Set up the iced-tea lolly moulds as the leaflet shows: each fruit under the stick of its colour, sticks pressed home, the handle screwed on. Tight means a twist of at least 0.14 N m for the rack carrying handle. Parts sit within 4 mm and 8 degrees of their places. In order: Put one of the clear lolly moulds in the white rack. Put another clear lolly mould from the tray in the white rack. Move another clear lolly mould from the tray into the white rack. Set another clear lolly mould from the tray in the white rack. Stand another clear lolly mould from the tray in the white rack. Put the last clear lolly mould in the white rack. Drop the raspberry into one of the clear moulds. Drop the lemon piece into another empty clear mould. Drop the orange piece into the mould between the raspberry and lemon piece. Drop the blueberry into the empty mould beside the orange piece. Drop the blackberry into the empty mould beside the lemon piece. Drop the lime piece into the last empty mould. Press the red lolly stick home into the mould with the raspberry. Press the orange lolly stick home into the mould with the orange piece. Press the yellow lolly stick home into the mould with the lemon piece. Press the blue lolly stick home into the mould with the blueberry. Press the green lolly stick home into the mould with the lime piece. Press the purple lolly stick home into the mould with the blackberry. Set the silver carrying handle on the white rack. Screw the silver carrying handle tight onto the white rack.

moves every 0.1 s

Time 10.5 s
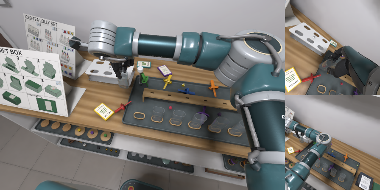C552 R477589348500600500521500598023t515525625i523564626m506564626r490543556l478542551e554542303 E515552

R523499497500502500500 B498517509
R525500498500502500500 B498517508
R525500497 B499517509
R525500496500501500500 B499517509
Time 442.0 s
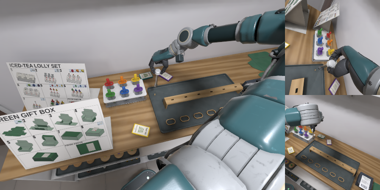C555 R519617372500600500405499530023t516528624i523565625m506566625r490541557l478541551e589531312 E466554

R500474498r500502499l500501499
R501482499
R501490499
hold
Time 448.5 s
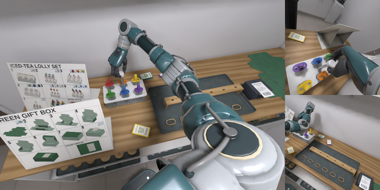C555 R469623373499600501439500420023t515527624i523565625m506566625r490543556l478542551e532587332 E466554

R500503498
R501504498
R501504498
R501504498
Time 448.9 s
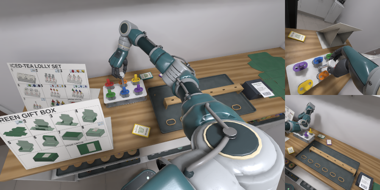C555 R470625373499600501439500420023t515527624i523565625m506566625r490543556l478542551e532587332 E466554

R500503498
R500502498
hold
hold
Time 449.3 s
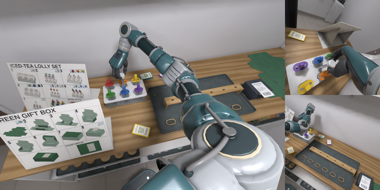C555 R470627373499600501439500420023t515527624i523565625m506566625r490543556l478542551e532588332 E466554

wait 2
R500500498t500523492i499489497
R499501497
R499501497
R499501497
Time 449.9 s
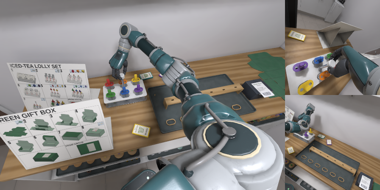C555 R470627372499600501439500420023t514528624i524565625m506566625r490543556l478542551e532588331 E466554

R500501498
R500501498
hold
R499500498t502523493
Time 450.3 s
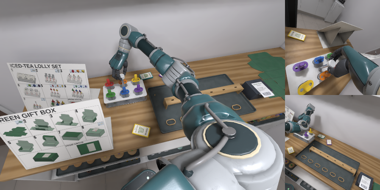C555 R470628372499600501439500420023t514528624i524565625m506566625r490543556l478542551e532588331 E466554

hold
hold
hold
R500500499
hold
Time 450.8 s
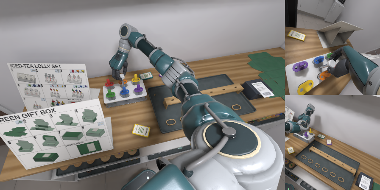C555 R469628373499600501439500420023t514527624i524565625m506566625r490543556l478542551e532588331 E466554

R500501498
Rt503523493
R501501498
R501501498
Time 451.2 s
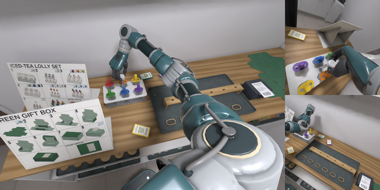C555 R470629372499600501439500420023t515527624i524565625m506566625r490543556l478542551e532588331 E466554

R500501498
R499501498
hold
hold
R500501498
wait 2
Rt503520494i498490497m500489496
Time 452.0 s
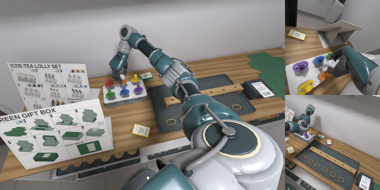C555 R470630373499600501439500420023t515527624i524565625m506566625r490543556l478542551e532589331 E466554

R499501498499501499500t503518494i498491497m500490496
R499501499499506499500t502517496i498492498m500491497
R500501499499511499500t502516496
R500501499500519500500t501515496i498493498m500492497
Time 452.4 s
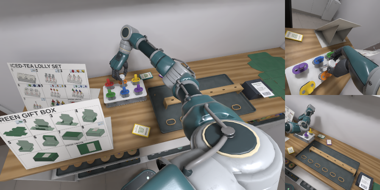C555 R469629373500600500431500427024t516527624i524565625m506566625r490543556l478542551e533589331 E466554

R500501498500524500500m500492497
R501501498500527500500e527510493
R500501499500528500500t501514496i499493498
R500501499500528500500
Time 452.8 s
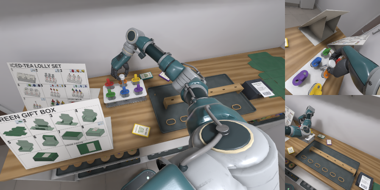C555 R469629373500600500409500458024t516527624i523565625m506566625r490543556l478542551e543593328 E466554

R500501499500528500500m500493497
R500502499500528500500m500493498
R500502499500528500500
R500502499501528500500
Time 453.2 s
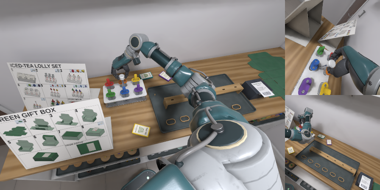C555 R469629373500600500400500496024t516527624i523565625m506566625r490543556l478542551e551596324 E466554

R500502499501527500500
R501502499500527500500
R500502500500528500500
R500502500500528500500
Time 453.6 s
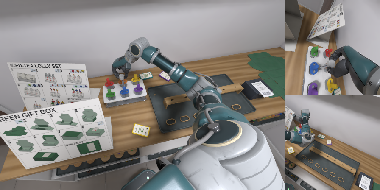C554 R469629373500600500406500535024t516527624i523565625m506566625r490543556l478542551e557598321 E466554

R501502500500527500500
R500502500500522500500t500514497
R500502499501517499500
hold
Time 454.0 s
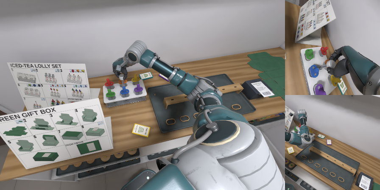C554 R469629373500600500420500560024t516526624i523565625m506566625r490543556l478542551e558600319 E466554

R501502499500504500500
R501502500500501500500
hold
hold
R501502499500507500500
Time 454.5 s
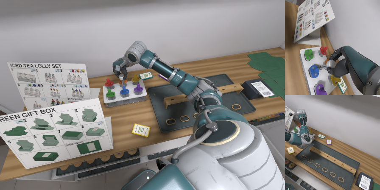C554 R469629373499600500420499560024t516526625i523565625m506566625r490543556l478542551e558601319 E466554

R501503499500515500500
R501503499500523499500
R501502499500530499500
R501502498500533499500
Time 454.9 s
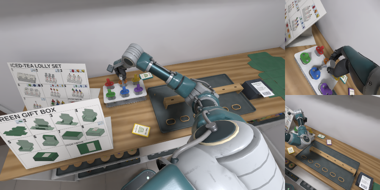C554 R469629373500600500442500581024t516526625i523565625m506566625r490543556l478542551e555604318 E466554

R501502498500534499500
R501502498500534499500t499514497
R501502498500534499500
R501502498500534499500
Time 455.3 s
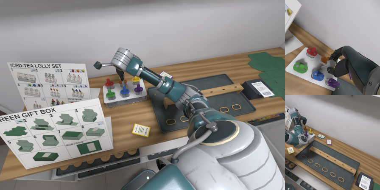C555 R469629373500600500486500599024t515527625i524565625m506566625r490543556l478542551e545609317 E466554

R501502498500534499500
R502502498500534499500
R502502498500533499500
R502502498500525499500
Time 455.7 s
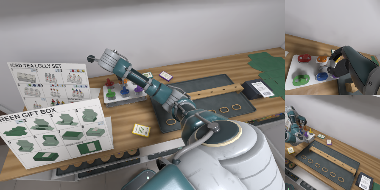C555 R470629373499600500532500595024t515527625i524565625m506566625r490543556l478542551e533611316 E466554

R502502498500516499500e486499501
R502502498500511499500e491498502
R502502498500511499500
R500501499500510500500e485503496
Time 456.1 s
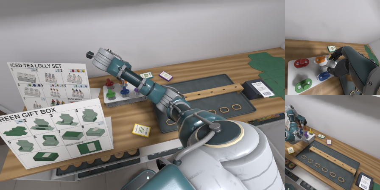C555 R470629373500600500550500587024t515526625i524565625m506566625r490543556l478542551e527611316 E466554

R496498501502509501500e462520474
R501501499500514500500e443528456
R503503497499524499500t504515496i499496499e434516457
R503503497499528498500e439500469
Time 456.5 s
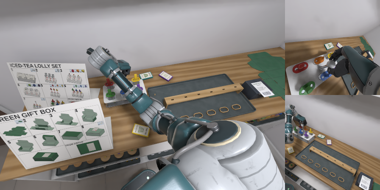C554 R469629374498600500568501574024t514526625i523564625m506565625r490543556l478542551e507618303 E466554

R502502497500524498500e453493480
R502502498500517498500e470493489
R501502498500509499500e485495495
hold
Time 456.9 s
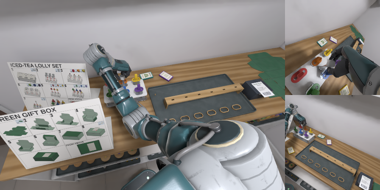C555 R470629373500600500584500555024t516526625i523565625m506565625r490543556l478542551e494616298 E466554

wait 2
R501502498t500509498i500496499m500497499
Rt500501500i500499500m500499500
Rt500499500i500501500m500501500
Rt500499500i499502500m500502500
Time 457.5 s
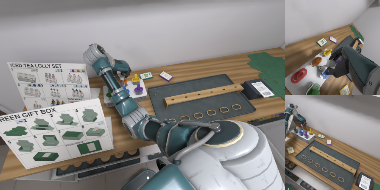C555 R470630373500600500584500554026t516524625i524566625m506566625r490543556l478542551e493616297 E466554

Rt500499500i500502500m500503500
Rt500498500i500503500m500503500
Rt500494500i500507500m500507500r500498502l500499502
Rt499492499i500509500m500509500r500499504l500499503
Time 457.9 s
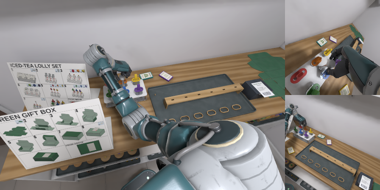C555 R470630373500600499584500554037t516520625i523572625m506572625r490542557l478541552e494616297 E466554

Rt499494499r500497504l501498506
Rt500498500r500499506l500499504
Rr500499503
Rr500500502l500500502
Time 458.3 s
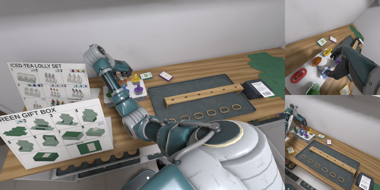C555 R470630373500600500584500554046t515516624i523577625m506577625r490540562l478540556e494616297 E466554

R500499499501497500500r500500502
R500499499501489500500e516506505
R499499498500478500500r500500502l500500501e525511504
R500498498500466500500r500500502e531514500
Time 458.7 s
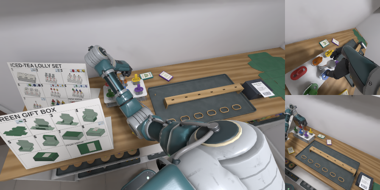C555 R470630373500600500574500567046t515516625i523577625m506577625r490540564l478540558e499619298 E466554

R500498498500458500500e534515497
R500498498500455500500l501499501e536513499
R499498499500455500500e545508508
R499498499500455501500e548503512
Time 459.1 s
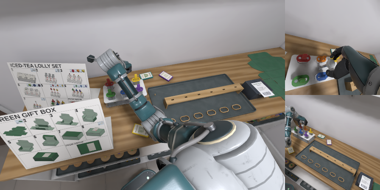C554 R470629373501600500521500598046t515516625i523577625m506577625r490540566l479539559e515624298 E466554

R500498499500455501500e544500510
R500498498500455501500
R500499498500455501500
R500499499500455501500
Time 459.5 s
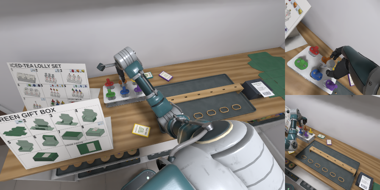C555 R469629373501600500458500591046t515516625i523577625m506577625r490540566l479539559e531623302 E466554

R500499500500455501500
R500499499500455501500
R500499499499455501500
R500499499499455501500
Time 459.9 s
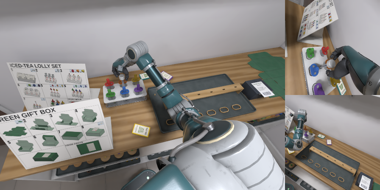C555 R469629373501600501411500546046t515516625i523577625m506577625r490540566l479539559e540617309 E466554

R500499499499456501500e497480522
R500499498500456501500e490479522
R500499498500455500500e485476524
R500499498500455500500e481473525
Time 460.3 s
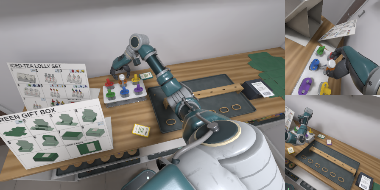C555 R469630372500600500401500484046t515516625i523577625m506577625r490540566l479539559e537609318 E466554

R500499499500455500500e476472524
R499499498500455501500e476466525
R499498498500458500500e481462524
R501498499500467500500e487464521
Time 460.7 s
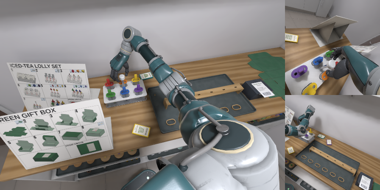C555 R469630372500600500431500428046t515516625i523577625m506577625r490540566l479539559e529596327 E466554

R502499499500478500500e490474514
R501499499500489500500e494486507
R500499498e496495503
hold
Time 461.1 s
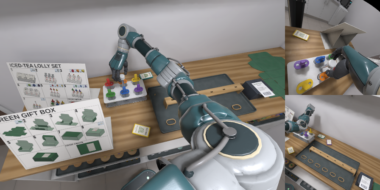C555 R470629373500600500447500415046t515516625i523577625m506577625r490540566l479539559e527589331 E466554

hold
hold
hold
R499500497
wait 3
Rt500505500i500496500m500495500
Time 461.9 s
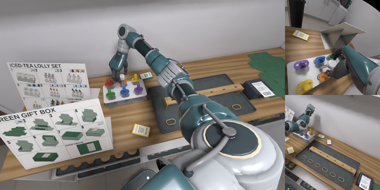C555 R470629372500600500447500415046t515516625i523577625m506577625r490540566l479539559e527589331 E466554

Ri500495500
Rt499506500i500495500m500495500
Rt499505500i500495500m500495500
Rt500505500i500495500m500495500
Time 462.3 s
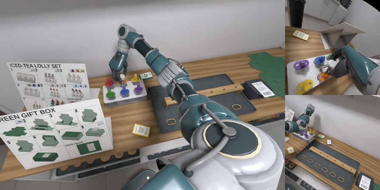C555 R470629372500600500447500415033t515523625i523571625m506571625r490540566l479539559e527589331 E466554

Rt500505500i500495500m500495500
Rt500506500i500495500m500495500
Rt500500499i500495500m500495500
R500499498500503500500t500503499i500499500m500499500
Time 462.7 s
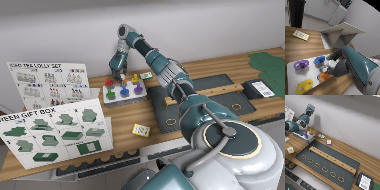C555 R470629372500600500446500416027t515524625i524566626m506566626r490540566l479539559e527589331 E466554

R500500498500508500500t501509498i500498499m500497498r500500499
R501500499500516500500t501515497i499496499m500496498r500500497l500500497
R500499499500524500500t502516496i499494498m500494497l501500497
R499499498500530500500r500500497
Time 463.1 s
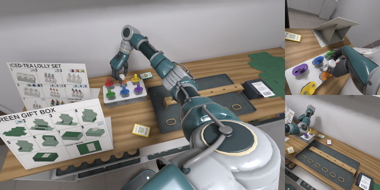C555 R470629372500600499426500433025t515527624i524566625m506567625r490540563l479539557e532592329 E466554

R499499498501532500500i499493498m500492498r500500497l501501498
R499499498501532500500m500493498l500500498
R499499497500531500500r500500497l500500498
R500499498500532500500r500500497l500500498
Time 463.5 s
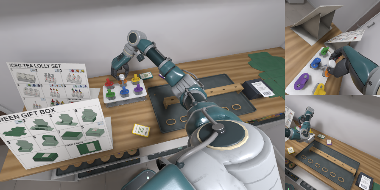C555 R469629372500600500404500472025t515527624i524566625m506567625r490540560l479539554e543599324 E466554

R500499498500532500500
R499500498500532500500r500501498l500501498
R499500498500532500500
R499499498500532500500
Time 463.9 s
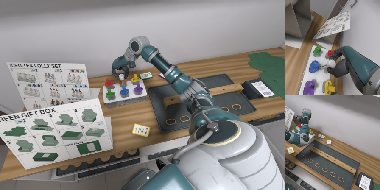C555 R469629372500600500402500518024t515527624i524566625m506567625r490541558l479540552e550604319 E466554

R500499498500532500500r499501499l500501499
R500499498501532500500
R500499498501532500500
R500499498500532500500r500501499l500501499
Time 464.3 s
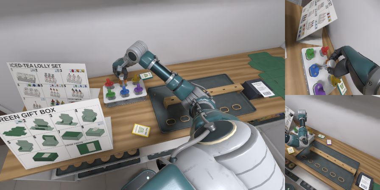C555 R469629372500600500420500560024t515527624i524566625m506567625r490541557l478541551e553607315 E466554

R500500499500532500500
R500500499500532500500
R500500499500531500500
R500500499500531499500
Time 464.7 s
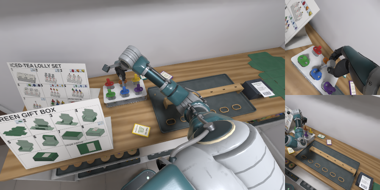C555 R469629373499600500455499589024t515527624i524566625m507567625r490542556l478542551e549612312 E466554

R500500499500532499500
R500500498500532499500t502512498i499494499r500501499
R500499498500532500500
R500499499500532500500i499494498
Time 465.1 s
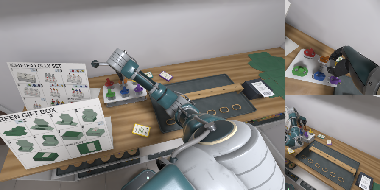C555 R469629373499600500500500600025t516527625i524566626m507567625r490543556l478542550e538616311 E466554

R500500498500532499500t500512497i499493498
R500500498500532499500
R500500498500531499500t500511497i499494499m499495498
R500500498500529499500t500510497
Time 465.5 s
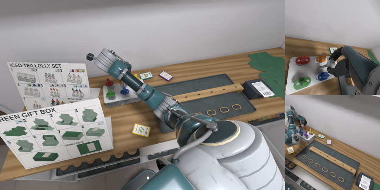C555 R470629373500600500544500590025t516527625i524566626m506567625r490543556l478542550e525616310 E466554

R499499499500523500500e469500494
R500500499500516500500t500511497e466506483
Rt501510498i499495499e476506485
R500500497500502499500
